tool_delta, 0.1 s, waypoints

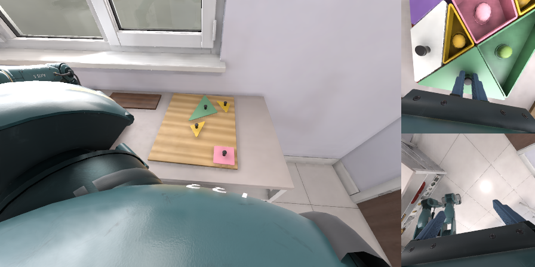R 461 216 -126, 0 100 0, 77 0 -64, 110. L -497 463 493, 0 100 0, -98 0 22, 17. Base. Head 40 50. Camera 525, 0 77 64, 100 0 0

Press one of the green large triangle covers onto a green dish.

R500500500 L498500508500500501484 B500500500 E497499
